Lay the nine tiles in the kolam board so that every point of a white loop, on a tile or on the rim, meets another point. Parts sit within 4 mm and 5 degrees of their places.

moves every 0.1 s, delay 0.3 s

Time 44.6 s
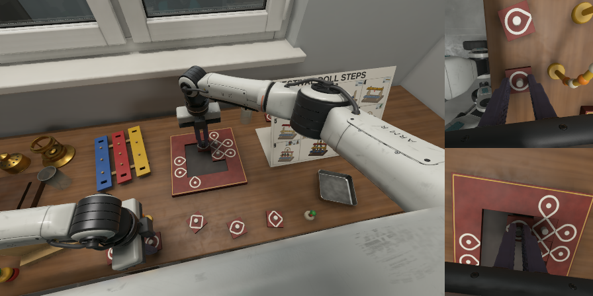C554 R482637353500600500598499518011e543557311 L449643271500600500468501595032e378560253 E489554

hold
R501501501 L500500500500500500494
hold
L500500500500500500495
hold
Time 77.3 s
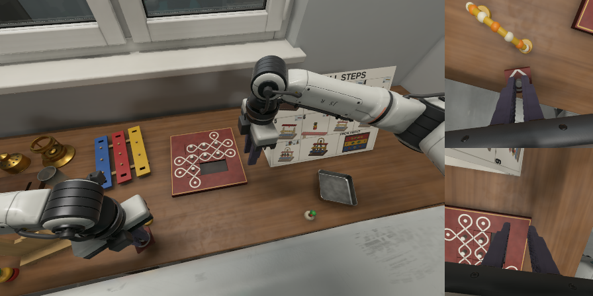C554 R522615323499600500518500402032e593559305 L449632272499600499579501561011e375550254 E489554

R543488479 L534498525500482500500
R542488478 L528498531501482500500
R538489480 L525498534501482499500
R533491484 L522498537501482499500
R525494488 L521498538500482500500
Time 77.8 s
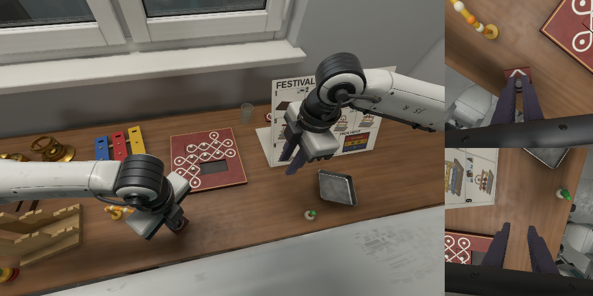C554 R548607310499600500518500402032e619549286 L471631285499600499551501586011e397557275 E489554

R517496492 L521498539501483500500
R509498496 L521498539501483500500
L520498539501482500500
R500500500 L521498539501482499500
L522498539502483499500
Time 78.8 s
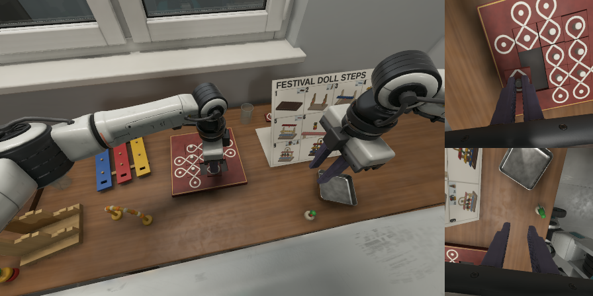C554 R561604304500600499518499402032e629542273 L495629327500600498485502599011e430557289 E489554

L500516503
L500510500
L500503500
hold
hold
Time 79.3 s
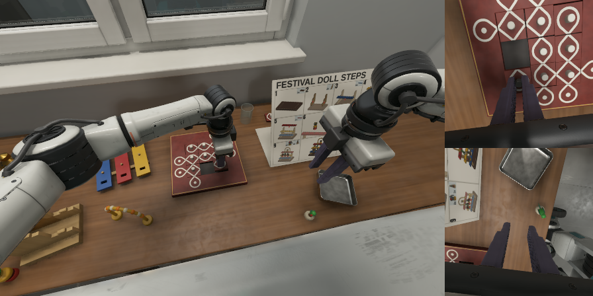C554 R561604304500600499518499402032e629542273 L498637332500600499480501598011e437560289 E489554

L499500500
L498501500500501500500
hold
L500501500
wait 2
L500503500
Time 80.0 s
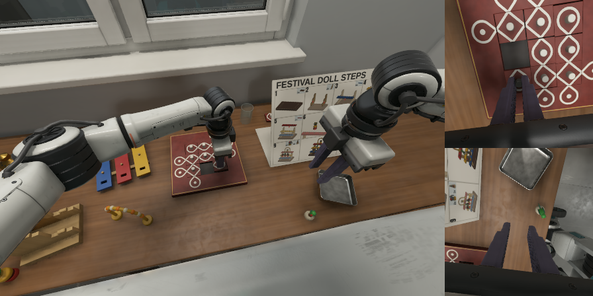C554 R561604304500600499518499402032e629542273 L497638332500600500481500598011e436560289 E489554

L501507500
L502507500
L502504500
hold
hold
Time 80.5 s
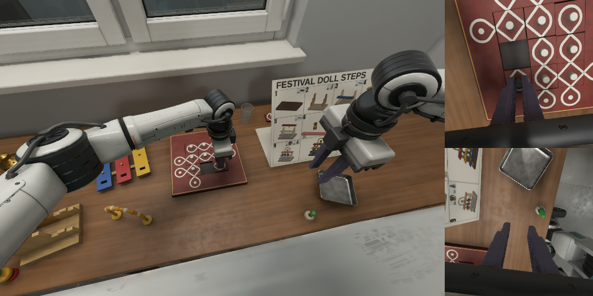C554 R561604304500600499518499402032e629542273 L498640332500600500481500598011e438561289 E489554

L500501500500500500521
hold
hold
hold
hold
hold
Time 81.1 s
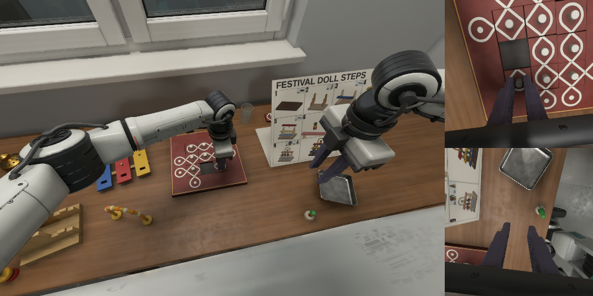C554 R561604304500600499518499402032e629542273 L498640332500600500481500598032e438561289 E489554

L500495500500500500496
L500489500
L501483501500500499500
L502479503501500496500
L507477509502499490500
L512477516502499485500
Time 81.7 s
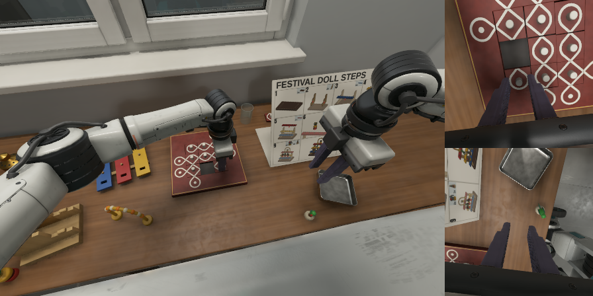C554 R561604304500600499518499402032e629542273 L498638332500600500481500598032e437560289 E489554

L515481522503499482500
L517485526504499482500
L518487527504499482500
L518488528504499481500
L517488528504499481500
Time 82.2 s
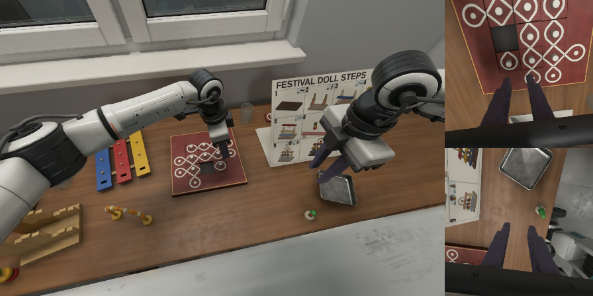C554 R561604304500600499518499402032e629542273 L503626339521598503480501598028e430558289 E489554

L518487528505499482500
L517488525505499484500
L514489521504500486500
L510492516502500489500
L506494511502499493500
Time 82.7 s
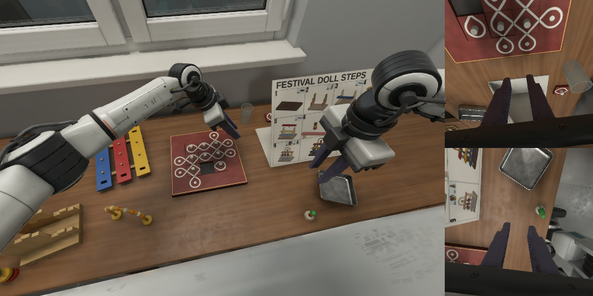C554 R561604304500600499518499402032e629542273 L514619355555583511479501598028e431563287 E489554

L503497505
L501499501
hold
hold
hold
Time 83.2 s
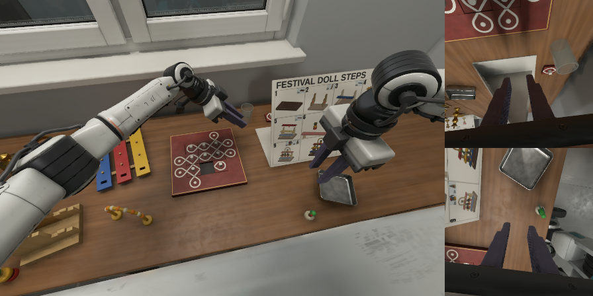C554 R561604304500600499518499402032e629542273 L518615362566573514478500598028e434564287 E489554

L500500500500500499500 B500500499
R501500499 L499500500 B500500498
R501500499500501500500 B500500497
R501500499 L498500500 B500500495
R502500499 L497500500500499500500 B500500494
L496500501 B500500494
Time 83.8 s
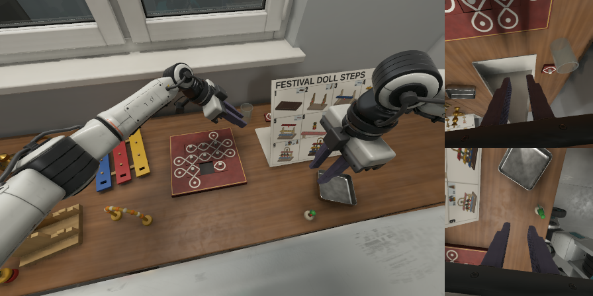C554 R561604304500600499518499402032e629542273 L517615362567573515478501598028e434564287 E489554

R501500499 L494500501500499500500 B500500493
R501500499500501500500 L492500501500499500500 B500500491
R502500499 L492500500500498500500 B500500490
R502500499 L492500500 B500500490
R501500499 L490500501500498500500 B500500489
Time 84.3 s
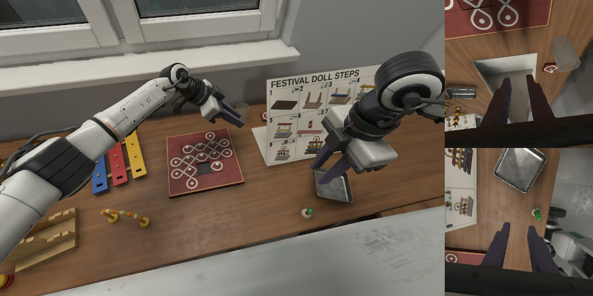C554 R561604304500600499517499401032e629541272 L515615362567573516477500597028e431565287 E489554

R501500499 L490500501500498500500 B500500488
R502500499500501500500 L489500501500498500500 B500500486
R502500499 L488500501500498500500 B500500485
R501500499 L487500500500497500500 B500500485
R501500499 L485500500500497500500 B500500485
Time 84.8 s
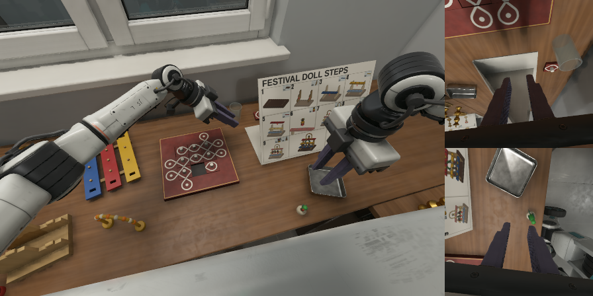C554 R562604303500600499516499401032e630541270 L509615362566573518473501596028e426566285 E489554

L484500500500497500500 B500500483
R501500499 L484500500499497500500 B500500482
R502500499500501500500 L484500499499497500500 B500500482
L483500499500497500500 B500500481
L481500499500496500500 B500500480
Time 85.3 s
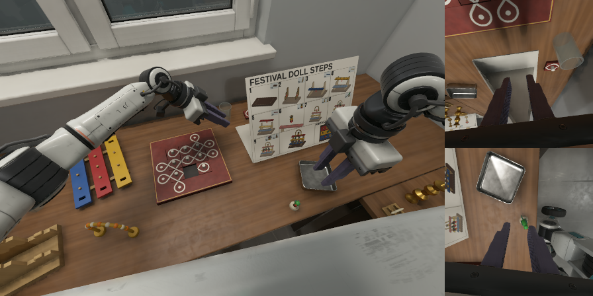C554 R563604303500600499516500401032e630540271 L502615363565573522468500595028e420566283 E489554

R501500499 L481500499500496500500 B500500480
L480500499500496500500 B500500479
L479500499500496500500 B500500478
L479500498500496500500 B500500478
R501500499 L479501497500496500500 B500500478
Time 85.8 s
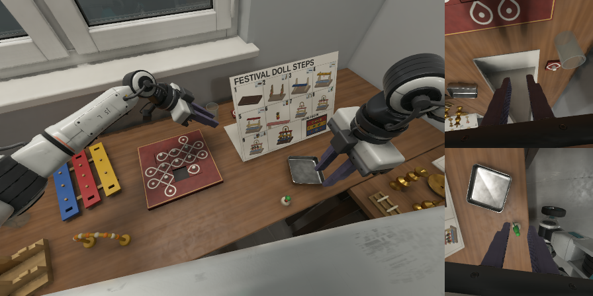C554 R564604302500600499515500401032e631540269 L490615362563573527460501592028e410567279 E489554

L478501497500496500500 B500500477
R501500500500501500500 L477500496500496500500 B500500477
L477500496500496500500 B500500477
L477500496500496500500 B500500476
R501500499 L477500495500495500500 B500500476
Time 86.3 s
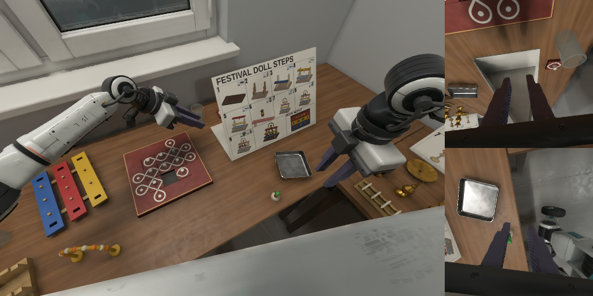C554 R564604302500600500515500401032e631539269 L480615361561573531454500589028e402568273 E489554

L477500495500495500500 B500500476
L477500494500496500500 B500500476
L477500493499496500500 B500500475
L476500493499495500500 B500500475
L476500493500495500500 B500500475
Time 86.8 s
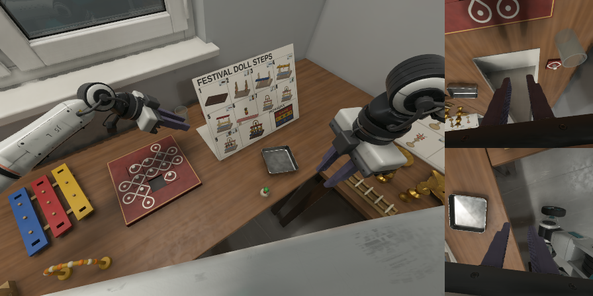C554 R564604302500600500514500401032e631539268 L465615358557573537445500584028e392568266 E489554

L476500492500495500500 B500500476
L477500492500495500500 B500500476
L477500492500495500500 B500500476
L477501491500496500500 B500500476
L477500490500496500500 B500500476
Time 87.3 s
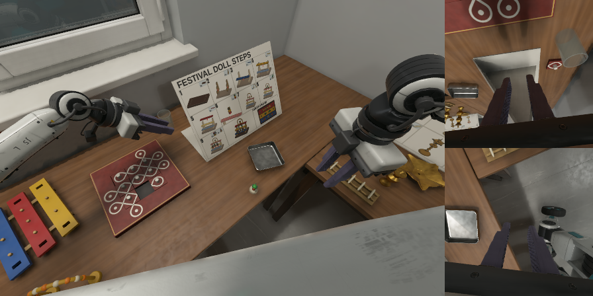C554 R564604302499600500514500401032e631539269 L453615354554573542438501579028e385567258 E489554

L478500490500495500500 B500500476
L478500490500495500500 B500500477
R499500500 L478500490500495500500 B500500477
L479500489499496500500 B500500478
R499500501 L480501489499496500500 B500500478
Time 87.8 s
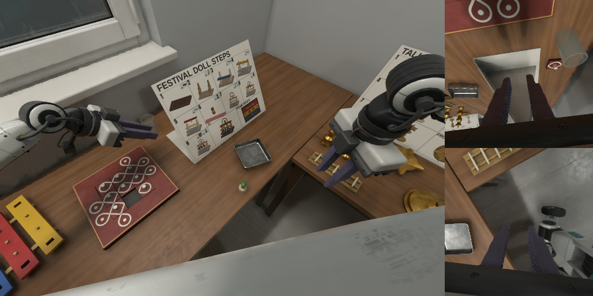C554 R564604302499600500514500401032e631539268 L439615348549573547431500572028e377565247 E489554

L480500489500495500500 B500500479
L481500489500496500500 B500500479
R500500500500499500500 L481500489500496500500 B500500480
R499500501 L482500489500496500500 B500500480
L483500489500496500500 B500500481
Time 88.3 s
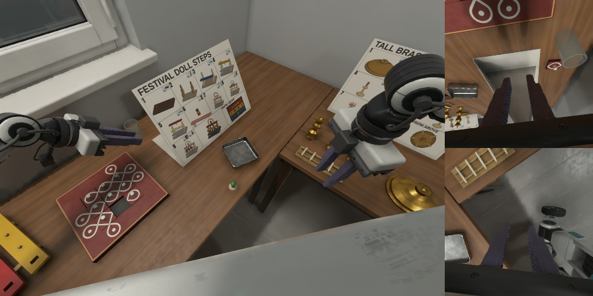C554 R564604302500600500514500401032e631539269 L429615343545573551425501566028e372562238 E489554

R499500501 L484500489500496499500 B500500482
L484500489500496500500 B500500483
R499500501 L485500489500497500500 B500500483
L485501490500497500500 B500500484
R499500501 L486500490500497500500 B500500485
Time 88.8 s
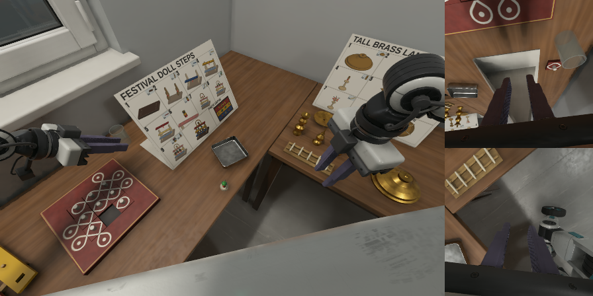C554 R563604302500600500515500401032e631540269 L418615336541573555420501559028e368557228 E489554

R498500501500499500500 L488500490500497500500 B500500486
L488500491500497500500 B500500487
R499500500 L488500491500497500500 B500500488
R499500501 L489500491500497500500 B500500488
R499500501 L491500492500498500500 B500500489
